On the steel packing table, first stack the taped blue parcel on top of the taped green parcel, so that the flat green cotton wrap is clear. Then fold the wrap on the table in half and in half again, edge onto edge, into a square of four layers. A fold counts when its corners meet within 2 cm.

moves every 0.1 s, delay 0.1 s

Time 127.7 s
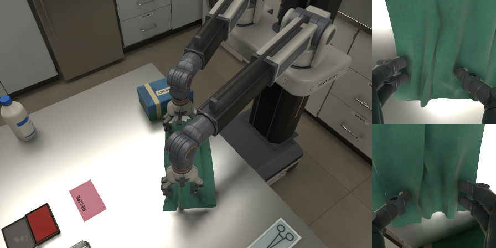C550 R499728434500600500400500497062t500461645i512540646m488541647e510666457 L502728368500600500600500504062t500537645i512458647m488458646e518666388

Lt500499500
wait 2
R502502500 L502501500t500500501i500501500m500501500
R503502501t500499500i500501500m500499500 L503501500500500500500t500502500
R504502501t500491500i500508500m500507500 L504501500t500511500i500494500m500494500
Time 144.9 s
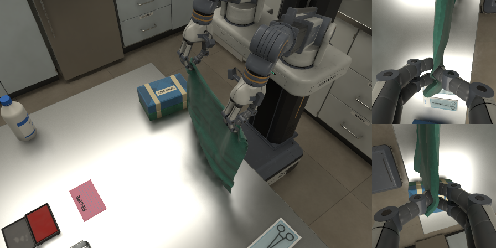C550 R508659444481598489415478453000t500493643i512506645m488506645e528611472 L539661383482598489585521548000t500507643i512494645m488493645e561612410

R505489505500497502500 L518488510500497502500
R505490504499497501500 L516488509500497502500
R505491504499497501500 L515490509500497501500
R505492504500497501500 L514491509500497500500
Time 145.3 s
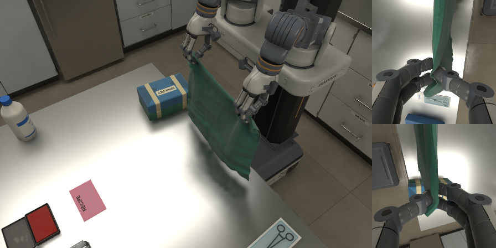C550 R510655445480597487418476449000t500493643i512506645m488506645e531608474 L546656386480597487582524552000t500507643i512494645m488493645e568609414

R505492504500498501500 L512492508500498501500
R505493504500498501500 L510493507500498501500
R504495504 L508495506
R503496503 L506496505500499500500
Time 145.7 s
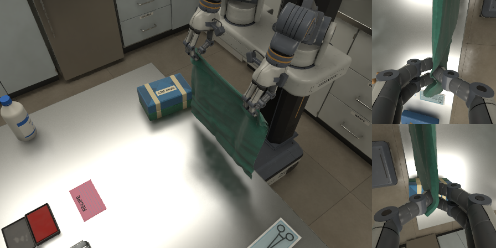C550 R512652446479597486420475446000t500493643i512506645m488506645e533606476 L551653389479597486580525555000t500507643i512494645m488493645e573607418

hold
hold
hold
hold
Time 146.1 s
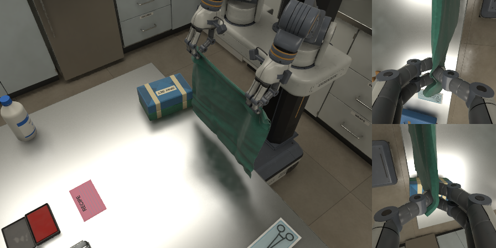C550 R513652447478597486420474445000t500493643i512506645m488506645e533605476 L552652391479597486579525555000t500507643i512494645m488493645e574606419

hold
L501498501
hold
hold
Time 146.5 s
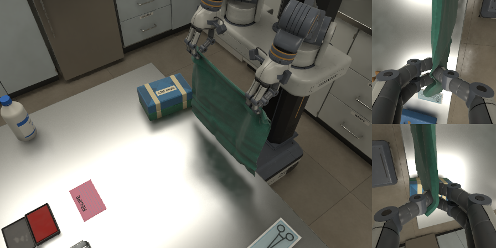C550 R513652447478597486420475445000t500493643i512506645m488506645e533605476 L552652390479597486579525555000t500507643i512494645m488493645e574606419

L500499501
hold
hold
hold
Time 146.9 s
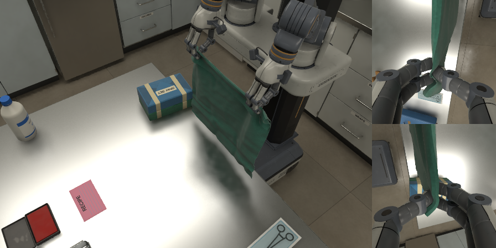C550 R513652447478597486420475445000t500493643i512506645m488506645e533605476 L553652390479597486579525555000t500507643i512494645m488493645e574606419

hold
hold
hold
hold
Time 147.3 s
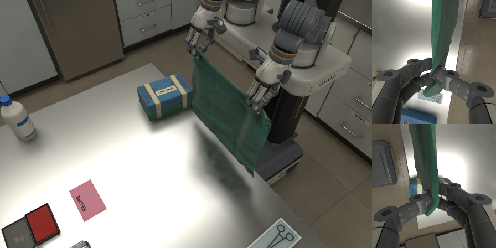C550 R513652447478597486420475445000t500493643i512506645m488506645e533605476 L552652390479597486579525555000t500507643i512494645m488493645e574606419

hold
hold
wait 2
R500504500499499500500 L500503501499500501500
R499508499499499501500 L498507500
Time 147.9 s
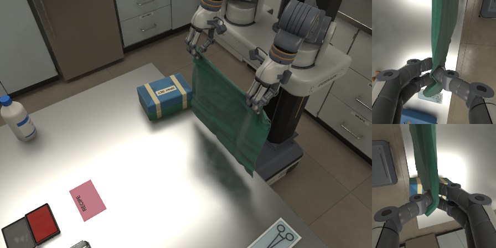C550 R513652447478597486420474445000t500493643i512506645m488506645e533605476 L552652390479597486579525555000t500507643i512494645m488493645e574606419

R497511498 L497510499
R496511496499500501500 L495510498499500501500
R493511496 L493511496
R492512496499500501500 L492512495499500501500
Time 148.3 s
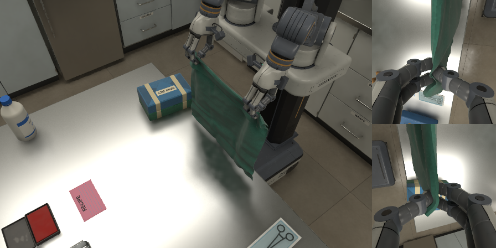C550 R511657445477596485421473445000t500493643i512506645m488506645e533609476 L551657390478596485579527555000t500507643i512494645m488493645e574610419

R490512494499500501500 L490511492499500501500
R488512492499500502500 L489511491499500501500
R487512491 L488511491499500501500
R486512491499500501500 L487512492499500502500
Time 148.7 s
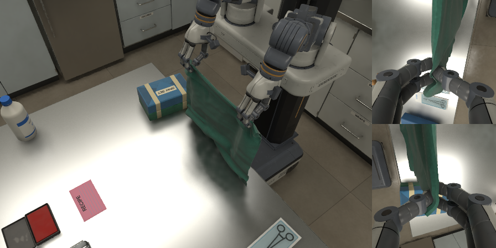C550 R507662442476596484421471445000t500493643i512506645m488506645e530614474 L547662386477596484579528555000t500507643i512494645m488493645e571614417

R485513490499500501500 L486513491
R485515490499500502500 L485513489499500502500
R484516490498500502500 L484514488
R482516491 L483515488498500501500
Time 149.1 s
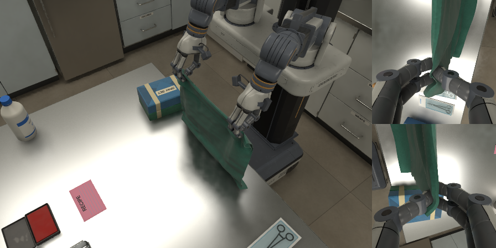C550 R501668437474595483422469446000t500493643i512506645m488506645e526619470 L541668381475595483578530555000t500507643i512494645m488493645e567619413

R481516491499500501500 L482516488498500501500
R482517490499500502500 L482516489498500502500
R483518489 L483517490
R483518489498500502500 L483519491499500502500
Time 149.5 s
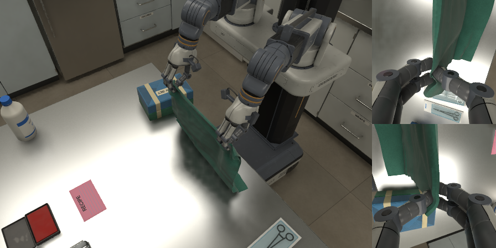C550 R493676433472594482422467446000t500493643i512506645m488506645e521625467 L533675376473595481578533554000t500507643i512494645m488493645e562625409

R482519490 L482519490499500502500
R482519490 L481519489498500502500
R482520489499500502500 L483519488
R481520488498500502500 L484520488499500502500
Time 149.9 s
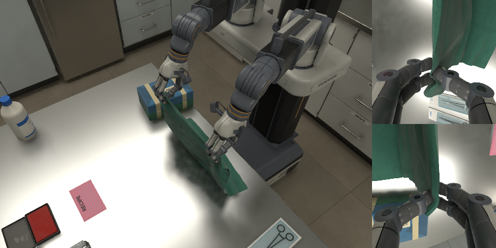C550 R486684428471594480423465447000t500493643i512506645m488506645e515632463 L526684371471594480577535553000t500507643i512494645m488493645e556632406

R481520490498500502500 L484521489499500502500
R482520491 L483521490
R483520491499499502500 L483520490498500501500
R484521490 L483519490498500502500
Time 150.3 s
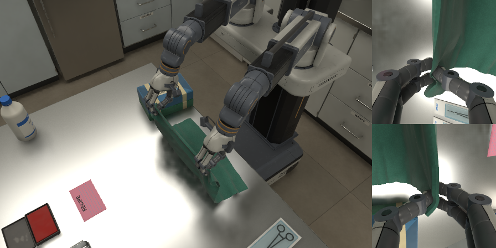C550 R478693423469593479424463447000t500493643i512506645m488506645e509639459 L519693366470593479576537553000t500507643i512494645m488493645e551639401

R484520489498500502500 L483519491
R483519488 L483519491499499502500
R484517488499500502500 L483517490
R484517488499500502500 L483517490499500502500
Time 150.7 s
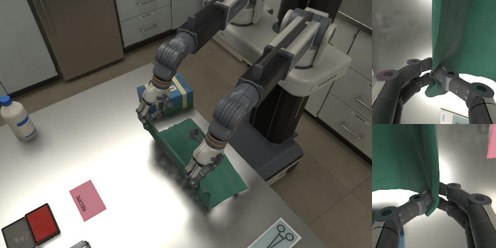C550 R471701418467592477425460448000t500493643i512506645m488506645e504647455 L511701362468592477575540553000t500507643i512494645m488493645e546647398

R485517489 L483515490498501502500
R485517490498500501500 L484515490
R485516490 L485515490499500502500
R485516491499500502500 L486515490499500502500
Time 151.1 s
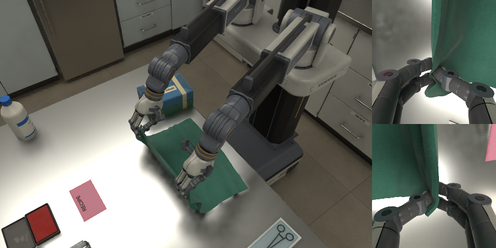C550 R465709413466591476425458448000t500493643i512506645m488506645e499654450 L504708357466591476575542552000t500507643i512494645m488493645e540653394

R485514490499500502500 L487515491
R487513491 L487514492498500501500
R487512491499499501500 L487513492
R488510492 L487511492499500502500
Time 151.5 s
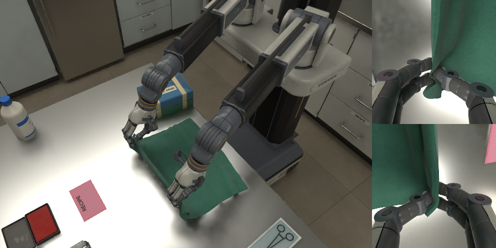C550 R459715409464590475426456449000t500493643i512506645m488506645e494660446 L499715353464590474574544551000t500507643i512494645m488493645e535659390

R489510493498500501500 L488510492
R490510494 L489509493499500502500
R491509495499500502500 L490508494
R491508495499500502500 L492508495499500501500
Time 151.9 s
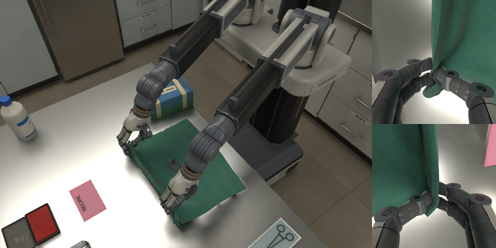C550 R454720405463589474427455449000t500493643i512506645m488506645e490665444 L494720350463589474573546551000t500507643i512494645m488493645e532664387

R492507496 L493507495499500501500
R493506497 L494506497
L496503498
R499500500
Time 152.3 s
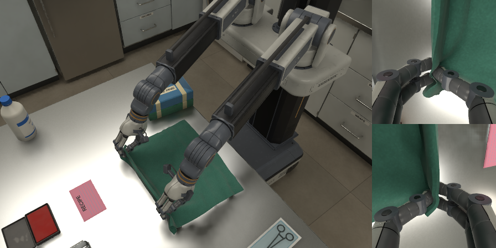C550 R451723403462588473427453449000t500493643i512506645m488506645e488668442 L491723347462588473573547550000t500507643i512494645m488493645e529667385

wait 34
Rt500508497i500494498m500494498 Lt500492497i500506498
Rt500503499i500498499m500498499 Lt500497499i500502499m500502499
Rt500495501i500505501m500505501 Lt500505501i500495501m500496501
Rt500491502i500509501m500508501 Lt500509502i500492501m500492501
Rt500490502i500509501m500509501 Lt500510502i500491501m500492501
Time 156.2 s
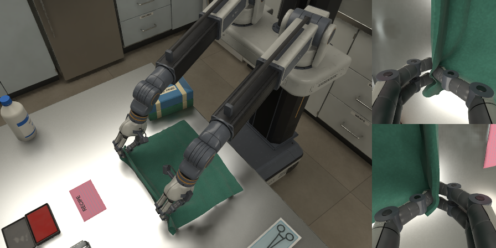C550 R451723403462588473428453449000t500493644i512507645m488507645e488668442 L491723347462588473573547550000t500507644i512493645m488492645e529668385

Ri500506501m500506501 Lt500506501i500494501
Rt500497500
Lm500499500
Rt500494500i500506500m500506500 Lt500506500i500494500m500494500
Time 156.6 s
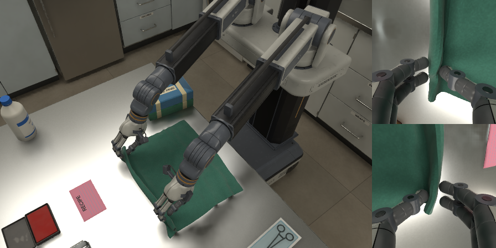C550 R451723403462588473428453449014t500484646i512515647m488515647e488668442 L491723347462588473573547550014t500516645i512485647m488485646e529668385

R500497501t500492500i500508500m500508500 Lt500508500i500492500m500492500
Rt500495500i500505500m500505500 L500497501t500505500i500495500m500495500
R500495501t500490500i500511500m500511500 L501496501t500510500i500489500m500489500
R501494501t500495500i500505500m500505500 L501494501t500505500i500495500m500495500
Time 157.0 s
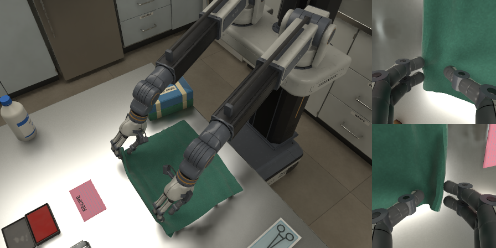C550 R451723403462588473428453449027t500477645i512521647m488521647e487668442 L490723347462588473573547550027t500523645i512479647m488479646e529668384

R502492501t500488500i500512500m500512500 L501492501t500512500i500488500m500488500
R502491502t500496500i500504500m500504500 L500490501t500504500i500496500m500496500
R502489502t500490500i500511500m500511500 L501489501t500511500i500489500m500489500
R502488503t500492500 L502489502
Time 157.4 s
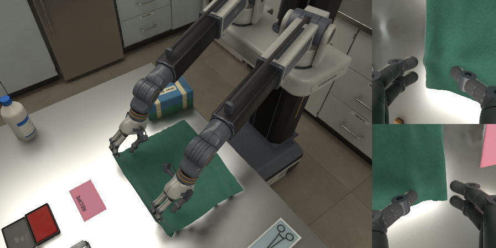C550 R451721403462588473428453449046t500468645i512531647m488531647e488666442 L491721347462588473573547550046t500532645i512469647m488469647e529666385

R502486502 L503488503
R502485502i500504500 L503486503i500496500
R503484503m500502500 L505485503
R506483504 L506484502m500499500
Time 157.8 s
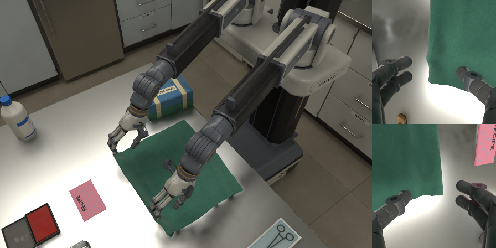C550 R451716404462588473428453449061t500460645i512538647m488538647e488662442 L491716348462588473573547550060t500539645i512462647m488462647e530662385

R508482505502500498500 L508482503502500497500
R509482506503500496500 L509481504504500495500
R510483507504500494500 L511482504505500493500
R511486509505500493500 L514485503505500492500
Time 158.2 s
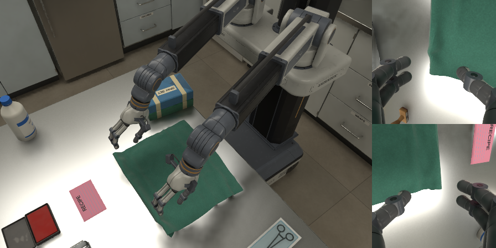C550 R454709405464590475426456448062t500460645i512539647m488539647e490656443 L494710349465590475574543551061t500540645i512461647m488461647e531656385

R512489510506500492500 L515488503506499491500
R513494510506500491500 L515493503506499490500
R513497510506500491500 L514496504506500490500
R513498511506500491500 L514497505507500490500
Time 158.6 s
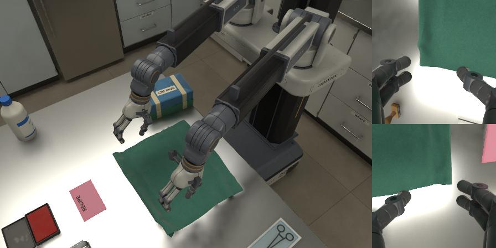C550 R459706409474595482422468446062t500460645i512539647m488539647e489650442 L500706350476596482578530555062t500540645i512461647m488461647e529649382

R513499511506500492500 L515499506507500490500
R513501511506500492500 L516501506507500491500
R513502510506500492500 L515503505506500491500
R511503509505500492500 L514503505505500492500
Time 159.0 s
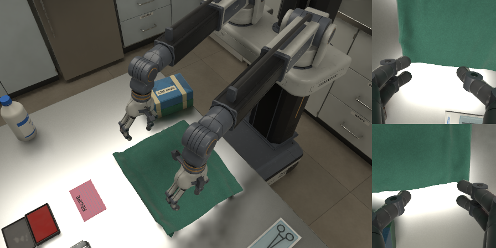C550 R465706413485598490420482443062t500460645i512539647m488539647e487648441 L506706352489599492581514557062t500540645i512461647m488461647e528648378

R510503507504500493500 L512502505505500493500
R508503506504500495500 L510502504504500494500
R506501504 L506500502
hold
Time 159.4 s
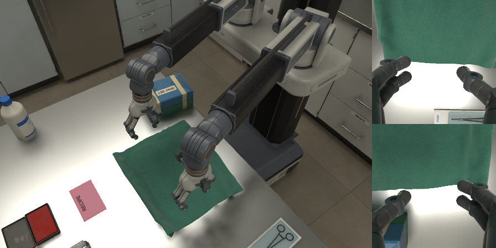C550 R469708416494600496418493443062t500460645i512539647m488539647e486649440 L512708354499600499582502558062t500540645i512461647m488461647e527649376

hold
hold
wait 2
R500503501 L500503501
R500507502500500499500 L500508501
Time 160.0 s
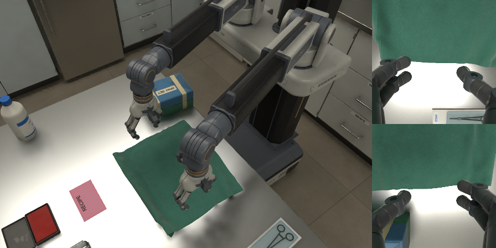C550 R469708416495600497418494443062t500460645i512539647m488539647e486649440 L512708354500600499582501557062t500540645i512461647m488461647e526649375

R501512502 L500512501
R501514501500501499500 L500514501
R502516501 L500518501
R501517501 L500520501
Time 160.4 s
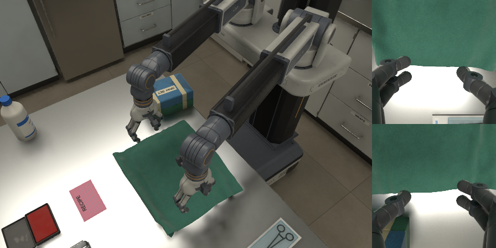C550 R469714417496600498418496443062t500460645i512539647m488539647e486653440 L512714354500600499582501557062t500540645i512461647m488461647e526653375

R501518502500500499500 L500519500
R500518503 L500519500
R499517502 L500517500
R499515501499500499500 L500515500
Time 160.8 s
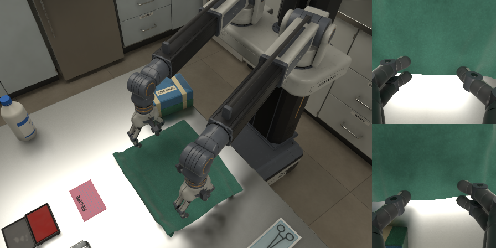C550 R469722417497600498418497443062t500460645i512539647m488539647e485660440 L512722353500600499582501557062t500540645i512461647m488461647e526660375

R500513500 L500512501
R500510501 L499509502
R501505500 L499505502
hold
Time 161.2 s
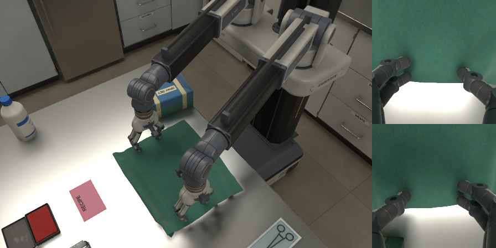C550 R469727417498600497418497443062t500460645i512539647m488539647e484665440 L511728353500600499582501557062t500540645i512461647m488461647e526665375

hold
L501498501
hold
L502498501
R500499501 L503497503
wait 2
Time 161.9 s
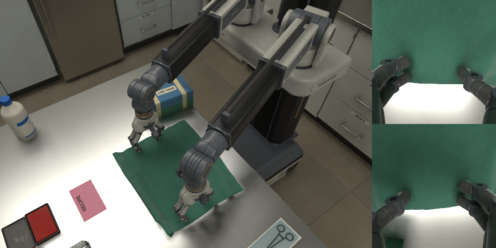C550 R469727417498600497418497443062t500460645i512539647m488539647e484666440 L512728354500600499582501557062t500540645i512461647m488461647e526666376

hold
R500499501
R500500501 L501500501
R500501501 L501501501
R500502501 L501502501
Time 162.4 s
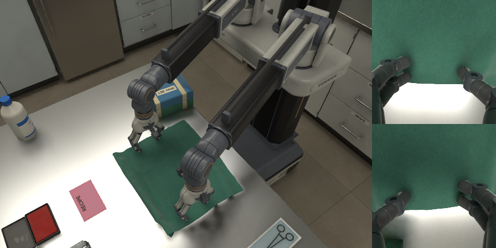C550 R469728417498600497418497443062t500460645i512539647m488539647e484666440 L512728354500600499582501557062t500540645i512461647m488461647e526666376

R501502501 L500502501
R501503502 L500502501
L500503501
R500502501 L500502501
Rt500503501i500497500m500497500 Lt500497500i500504500m500503500
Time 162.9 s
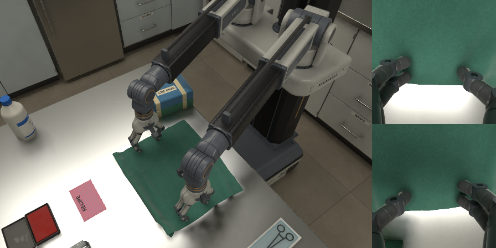C550 R469728417499600497418497443061t500461645i512539647m488539647e484666440 L512728354500600499582501557062t500540645i512461647m488461647e526666376

Rt500505500i500496500m500496500 Lt500495500m500504500
Rt500511499i500492499m500492499 Lt500489499i500508499m500508499
Rt500515497i500490498m500490498 Lt500486498i500511499m500511499
Rt500513497i500490498m500490498 Lt500487498i500511499m500510499
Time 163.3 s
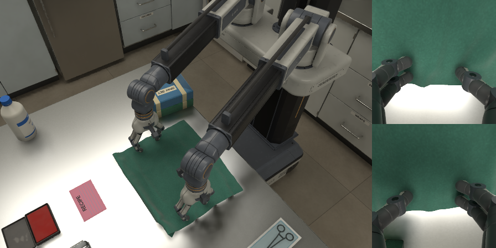C550 R469728417499600497418498443054t500464645i512535647m488535647e484666440 L512729354500600499582501557054t500536645i512464646m488465646e526666376

Rt500510499i500491499m500491499 Lt500490498i500509499m500509499
Rt500503501i500495500m500495500 Lt500495500i500506500
R501501501 Lm500503500
Ri500499501m500499501 L501501501t500501501m500501501
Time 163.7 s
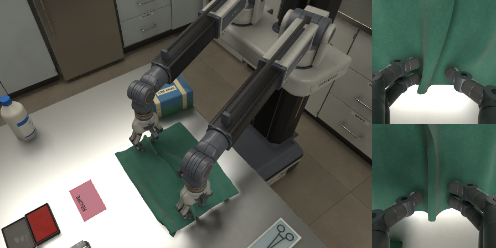C550 R469729417498600497418497443030t500478643i512525645m488525645e484667440 L512729354500600499582501557030t500522643i512475645m488476645e526667376

R500502501t500498502i500500501 Li500500501
Rm500500501 L500502501t500502501
Rt500497502
L501502501500500500500t500502502i500499501m500499501
Rt500496501i500501500m500501500 Lt500503502i500498501m500498501
R500502501t500494502i500503501m500503501 Lt500506502i500496501m500496501
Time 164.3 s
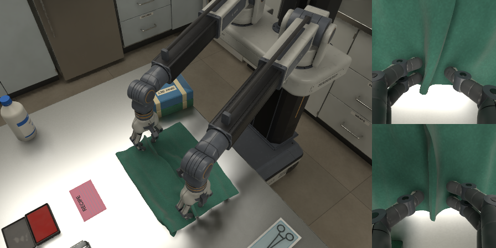C550 R469728417498600497418497443029t500478644i512524646m488524646e484667440 L512729354499600499582501557029t500522644i512477646m488477646e526667376

Rt500493502i500504501m500504501 Lt500508502i500495501m500496501
Rt500492502m500504501 Lt500508501m500495500
Rt500492501i500502500m500504500 Lt500508501i500496500m500496500
Rt500491501 L500502501t500507501i500496500m500496500
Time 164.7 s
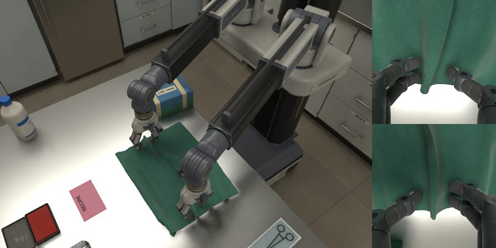C550 R469728417498600497418497443034t500476644i512527647m488527647e484666440 L512729354500600499582501557035t500525645i512473646m488474646e526666376

Rt500492502m500503500 Lt500507501
R501502501t500499502i500497500m500498501 Lt500500501i500502500m500503500
Rt500503500i500496499m500496499 Lt500497500m500503500
Rt500509498i500492498m500492498 Lt500491498i500507499m500507499
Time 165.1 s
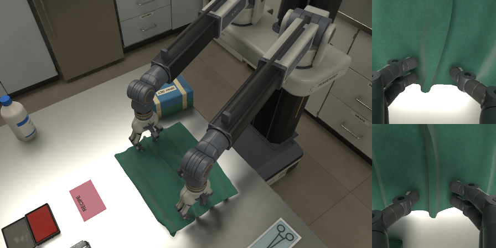C550 R469728417499600497418497443040t500472645i512528647m488529647e484666440 L512729354500600499582501557041t500529645i512471646m488471646e526666376

Rt500513496i500490497m500489497 Lt500487497i500510498m500509498
R500501500 Lt500488497i500509498m500509498
Rt500508499i500493499m500493499 Lt500491498i500508499m500508499
R501501501t500505500i500495500m500495500 Lt500493499i500506500m500506500
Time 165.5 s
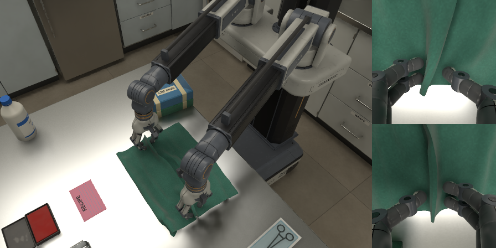C550 R469729417498600497418497443018t500483642i512518644m488519644e484667440 L512729354500600499582501557021t500518642i512480644m488480644e526667376

Rt500502500 L501501501t500496500
R501501501t500500501m500499501 Lt500499501
Rt500498502i500500501 Lt500502502i500500501m500500501
R500502501t500496503i500502502m500502502 L501502501t500503502i500499502m500498502
